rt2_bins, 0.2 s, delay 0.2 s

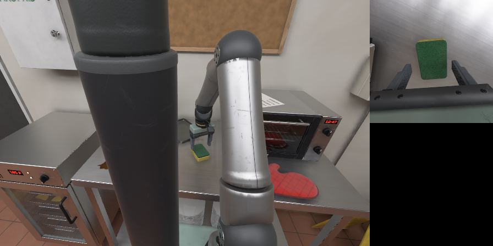R 510 103 61, 0 0 -100, -48 88 0, 82. Base. Camera -160 108 579, 86 10 -51, 12 -99 1

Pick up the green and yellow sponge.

0 127 128 118 128 128 128 66 128 128 128
